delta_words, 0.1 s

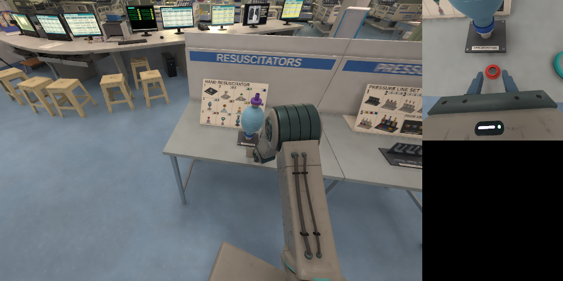R 238 692 617, 5 73 68, 100 1 -8, 43. Base. Camera 736, 0 69 72, 100 0 0

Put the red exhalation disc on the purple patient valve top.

R left 1 down 16 away 15 tipaway 0 B500500500
